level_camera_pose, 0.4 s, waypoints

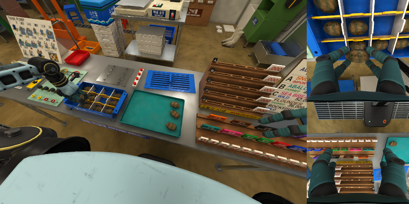R 359 259 71, 0 100 0, -97 0 25, 112, tips 19 -66 131, 19 66 131, -19 66 131, -19 -66 131. L -418 480 326, 1 100 0, 95 -1 -31, 38, tips 19 26 131, 19 -29 131, -19 -26 131, -19 27 131. Base. Camera 572, 0 84 54, 100 0 0
R590565268500600500403500525112t500500500i500500500m500500500r500500500 L396620331501600500595499469038t500500500i500500500m500500500r500500500 B500500500

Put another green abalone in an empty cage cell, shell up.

L378625336500600500595500470035t500499500i500502500m500501500r500497500
